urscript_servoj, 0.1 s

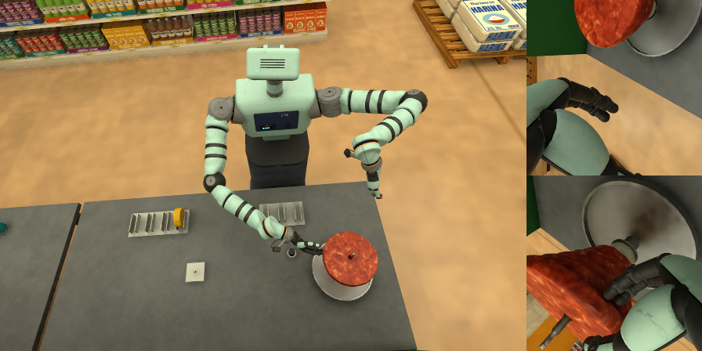R joints 73 24 -64 65 -68 26 -60, 623 125 1003, 31 90 31, 12 29 -95, 42, tips 12 14 105, 20 66 106, 5 72 106. L joints 106 87 -78 117 125 -123 74, 437 346 1137, -28 53 -80, -93 6 36, 75, tips 13 4 104, 20 -83 106, 5 -83 105. Torso joints 252. Base. Camera 917 -29 2051, -51 -4 -86, 4 100 -6
servoj([1.2752, 0.4178, -1.1219, 1.1323, -1.1891, 0.4495, -1.0521]) # right
rq_move(123) # right
set_thumb([0.012, 0.014, 0.105]) # right
set_index([0.020, 0.066, 0.106]) # right
set_middle([0.005, 0.072, 0.106]) # right
servoj([1.8495, 1.5132, -1.3682, 2.0454, 2.1853, -2.1465, 1.2923]) # left
rq_move(19) # left
set_thumb([0.013, 0.004, 0.104]) # left
set_index([0.020, -0.083, 0.106]) # left
set_middle([0.005, -0.083, 0.105]) # left
set_torso([0.252])
set_base([0.000, 0.000, 0.0000])

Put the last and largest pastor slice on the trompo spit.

servoj([1.2740, 0.4214, -1.1216, 1.1356, -1.1892, 0.4513, -1.0541]) # right
rq_move(141) # right
set_thumb([0.012, 0.015, 0.105]) # right
set_index([0.020, 0.061, 0.106]) # right
set_middle([0.005, 0.065, 0.106]) # right
servoj([1.8468, 1.5150, -1.3674, 2.0456, 2.1827, -2.1440, 1.2888]) # left
set_thumb([0.012, 0.005, 0.105]) # left
set_base([0.000, 0.000, -0.0002])
